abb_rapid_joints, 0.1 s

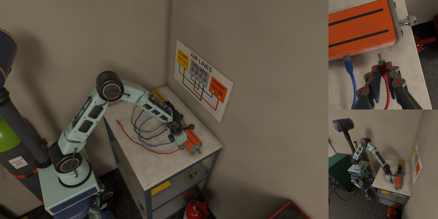R joints -6 37 -18 104 27 29 -32, 582 -74 931, 24 0 -97, 2 -100 1, 13. Torso joints 401. Base. Camera 132 -599 1947, 37 59 -72, 86 -51 2
MoveAbsJ [-5.6,37.1,-18.4,104.1,27.4,28.8,-31.7], vmax, fine, tool0;
g_MoveTo 12.5;
Set_torso [401.0];
Set_base [0.0,0.0,0.0];

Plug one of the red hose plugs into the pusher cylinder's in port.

MoveAbsJ [-5.6,37.4,-18.4,103.5,27.3,29.1,-31.5], vmax, fine, tool0;
g_MoveTo 0.2;
